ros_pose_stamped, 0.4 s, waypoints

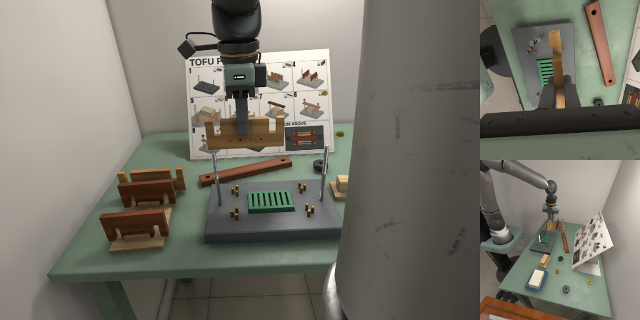R 458 82 950, 0 0 -100, 100 -2 0, 11. Base. Camera -23 82 1156, 87 2 -50, -1 -100 -6
pose: {position: {x: 0.4584, y: 0.0823, z: 0.9504}, orientation: {x: 0.713, y: 0.701, z: 0.001, w: 0.001}}
gripper: {position: 0.0113}
base: {forward: 0.0000, left: 0.0000, turn_left: 0.000}

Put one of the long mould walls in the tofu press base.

pose: {position: {x: 0.4579, y: 0.0423, z: 0.9104}, orientation: {x: 0.691, y: 0.723, z: 0.002, w: 0.005}}
gripper: {position: 0.0003}
